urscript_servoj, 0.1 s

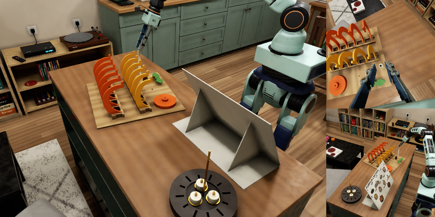R joints 62 53 6 67 20 43 -59, 472 -563 198, 42 -9 -90, -23 -97 -1, 32. Torso joints 458. Base. Camera 1102 606 716, -45 -68 -58, -83 55 0
servoj([1.0851, 0.9337, 0.1027, 1.1771, 0.3535, 0.7544, -1.0317])
rq_move(196)
set_torso([0.458])
set_base([0.000, 0.000, 0.0000])

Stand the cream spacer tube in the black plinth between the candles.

servoj([1.0773, 0.9859, 0.1046, 1.1617, 0.3571, 0.7139, -1.0324])
set_base([0.000, 0.000, 0.0001])
